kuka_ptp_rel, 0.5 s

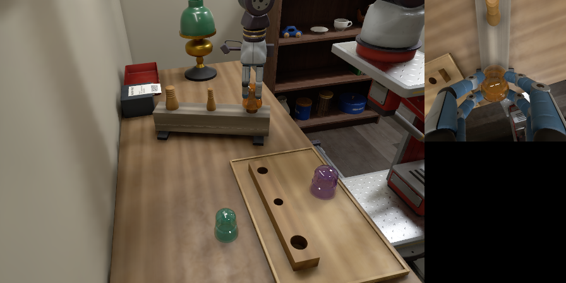R joints -1 32 129 0 18 112, 627 7 152, 0 0 -100, -36 -93 0, 33, tips 19 -25 146, 18 23 146, -18 25 146, -18 -26 147. Torso joints 530. Base. Camera 896 782 566, -15 -79 -59, -98 21 -5

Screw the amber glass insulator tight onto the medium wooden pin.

PTP_REL {A1 -0.07, A2 -3.60, A3 -0.20, A4 -0.14, A5 3.82, A6 -6.10}
GRIP(48.9)
SET_thumb({thumb_x 0.1, thumb_y -11.4, thumb_z -0.1})
SET_index({index_x 0.0, index_y 12.5, index_z 0.2})
SET_middle({middle_x 0.0, middle_y 10.0, middle_z 0.0})
SET_ring({ring_x 0.0, ring_y -10.8, ring_z 0.3})
